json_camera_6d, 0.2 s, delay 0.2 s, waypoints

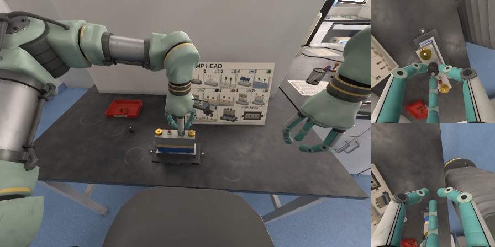R 305 48 365, 0 70 71, -68 52 -51, 21, tips 0 -18 147, 16 10 146, -16 9 147. L -16 15 472, 0 71 71, 3 71 -71, 27, tips 0 22 146, 19 -11 147, -19 -10 147. Base. Head 3 45. Camera 1332, 0 -70 -71
{"right": {"position": [0.305, 0.048, 0.365], "rotation": [0.730, 0.484, -0.483, -0.683, 0.520, -0.512], "gripper": 0.021, "thumb": [0.000, -0.018, 0.147], "index": [0.016, 0.010, 0.146], "middle": [-0.016, 0.009, 0.147]}, "left": {"position": [-0.016, 0.015, 0.472], "rotation": [0.999, -0.021, 0.027, 0.034, 0.708, -0.706], "gripper": 0.027, "thumb": [0.000, 0.022, 0.146], "index": [0.019, -0.011, 0.147], "middle": [-0.019, -0.010, 0.147]}, "base": [0.000, 0.000, 0.000], "head": [0.053, 0.785]}

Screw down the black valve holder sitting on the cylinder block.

{"right": {"position": [0.305, 0.047, 0.365], "rotation": [0.730, 0.482, -0.484, -0.683, 0.521, -0.511], "gripper": 0.020, "thumb": [0.000, -0.018, 0.146], "index": [0.016, 0.010, 0.146], "middle": [-0.016, 0.008, 0.146]}, "left": {"position": [-0.016, 0.014, 0.471], "rotation": [0.479, -0.621, 0.621, 0.878, 0.342, -0.335], "gripper": 0.029, "thumb": [0.000, 0.022, 0.146], "index": [0.019, -0.011, 0.147], "middle": [-0.020, -0.012, 0.147]}, "base": [0.000, 0.000, 0.000], "head": [0.053, 0.786]}
